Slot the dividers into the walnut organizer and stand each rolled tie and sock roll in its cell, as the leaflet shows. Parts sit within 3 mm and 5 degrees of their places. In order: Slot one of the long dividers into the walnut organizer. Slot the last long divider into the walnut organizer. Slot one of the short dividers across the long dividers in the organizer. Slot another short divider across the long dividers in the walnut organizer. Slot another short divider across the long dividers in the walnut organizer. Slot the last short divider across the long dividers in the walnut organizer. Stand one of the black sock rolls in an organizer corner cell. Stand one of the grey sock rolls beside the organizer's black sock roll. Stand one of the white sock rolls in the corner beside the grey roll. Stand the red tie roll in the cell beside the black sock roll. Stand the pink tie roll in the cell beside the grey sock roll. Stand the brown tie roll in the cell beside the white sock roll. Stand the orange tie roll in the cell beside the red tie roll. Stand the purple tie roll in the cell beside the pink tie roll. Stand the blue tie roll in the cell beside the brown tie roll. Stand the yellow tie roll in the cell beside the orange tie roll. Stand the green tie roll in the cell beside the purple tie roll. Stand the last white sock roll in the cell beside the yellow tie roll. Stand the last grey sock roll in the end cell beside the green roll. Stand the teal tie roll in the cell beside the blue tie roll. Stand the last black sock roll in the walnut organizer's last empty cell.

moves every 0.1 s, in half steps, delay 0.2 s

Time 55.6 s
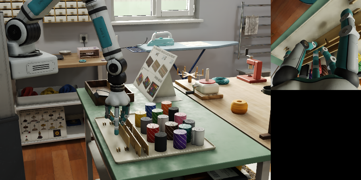C516 R482633575500600500596500529000t500493645i594470644m506507647r495507647l410471645e441477587

R493442517
R489450530m483478480r515480482
R488466545
R486480562
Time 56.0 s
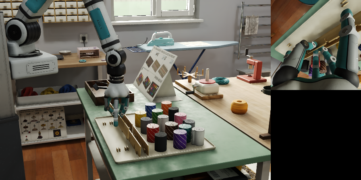C516 R481623577500600500596500529000t500493645i594470644m506507647r495507647l410471645e435470591

R483486576
R482488587
R482490594
R483492599502500499500
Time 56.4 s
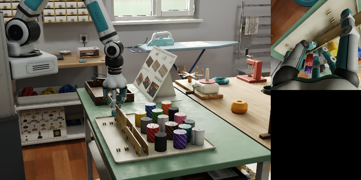C516 R478617589500600500596500529000t500493645i594470644m506507647r494507647l410471645e430465598

R481494600
R481494597
R481496593
R482498587
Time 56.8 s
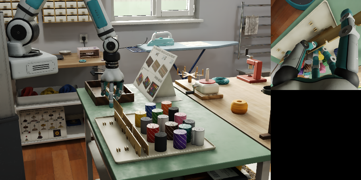C516 R474616611500600500596500529000t500493645i594470644m506507647r494507647l410471645e427463609

R484498583502498499500
R485498582
R485500585503500498500
R485500585
